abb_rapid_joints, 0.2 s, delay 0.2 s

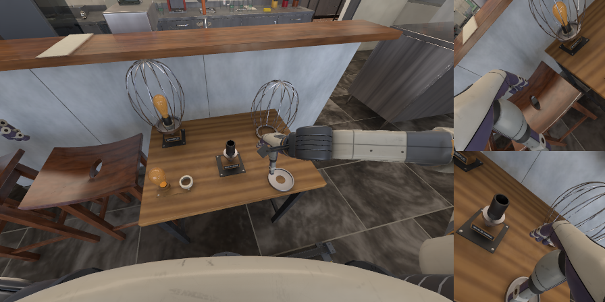R joints 89 58 -99 138 -135 70 -102, 446 -147 164, 3 6 -100, 98 20 4, 96, tips 15 -12 123, 21 106 124, 4 106 125, -13 107 122, -28 104 102. L joints -15 66 66 122 83 -107 10, 338 494 337, 0 0 -100, -100 0 0, 96, tips 15 12 123, 21 -106 124, 4 -106 125, -13 -107 122, -28 -104 102. Torso joints 655. Base. Head -1 51. Camera 126 -2 600, 63 -1 -78, -2 -100 0
T_ROB_R: MoveAbsJ [89.5,58.1,-98.9,137.7,-135.0,69.6,-101.5], vmax, fine, tool0;
T_ROB_R: g_MoveTo 96.0;
T_ROB_R: Set_thumb [15.0,-12.0,123.1];
T_ROB_R: Set_index [21.1,105.7,124.2];
T_ROB_R: Set_middle [4.0,106.2,125.3];
T_ROB_R: Set_ring [-12.5,106.7,121.6];
T_ROB_R: Set_little [-28.1,104.4,102.2];
T_ROB_L: MoveAbsJ [-15.3,65.6,66.3,122.0,83.3,-107.2,9.8], vmax, fine, tool0;
T_ROB_L: g_MoveTo 96.0;
T_ROB_L: Set_thumb [15.0,12.0,123.1];
T_ROB_L: Set_index [21.1,-105.6,124.2];
T_ROB_L: Set_middle [4.0,-106.2,125.3];
T_ROB_L: Set_ring [-12.6,-106.9,121.5];
T_ROB_L: Set_little [-28.2,-104.4,102.2];
Set_torso [654.5];
Set_base [0.0,0.0,0.0];
Set_head [-1.3,51.0];

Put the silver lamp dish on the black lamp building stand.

T_ROB_R: MoveAbsJ [79.6,71.2,-104.6,132.7,-146.1,50.4,-111.2], vmax, fine, tool0;
T_ROB_R: Set_thumb [14.9,-11.9,123.1];
T_ROB_L: MoveAbsJ [-15.3,65.7,66.3,122.0,83.3,-107.2,9.8], vmax, fine, tool0;
Set_base [0.0,0.2,0.0];
